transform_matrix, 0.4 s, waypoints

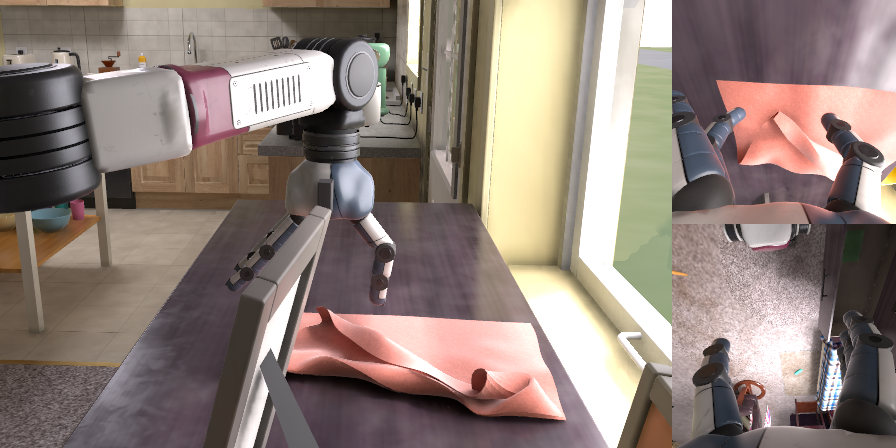R 454 73 1229, 0 0 -100, 0 100 0, 126, tips 0 -75 145, 23 74 147, 0 74 147, -23 74 147. L -127 790 1094, 0 -1 -100, 6 100 -1, 89, tips 0 54 145, 23 -102 129, 0 -53 147, -23 -101 131. Camera 606 828 1382, -96 -4 -28, -4 100 1
right matrix: -1.000 0.000 0.000 0.454 0.000 1.000 0.000 0.073 0.000 0.000 -1.000 1.229; gripper: 0.126; thumb: 0.000 -0.075 0.145; index: 0.023 0.074 0.147; middle: 0.000 0.074 0.147; ring: -0.023 0.074 0.147
left matrix: -0.998 0.065 0.003 -0.127 0.065 0.998 -0.012 0.790 -0.004 -0.012 -1.000 1.094; gripper: 0.089; thumb: 0.000 0.054 0.145; index: 0.023 -0.102 0.129; middle: 0.000 -0.053 0.147; ring: -0.023 -0.101 0.131

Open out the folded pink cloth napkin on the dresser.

left matrix: -0.998 0.056 0.003 -0.128 0.056 0.998 -0.012 0.789 -0.004 -0.012 -1.000 1.064; gripper: 0.090; index: 0.023 -0.103 0.129; ring: -0.023 -0.104 0.128
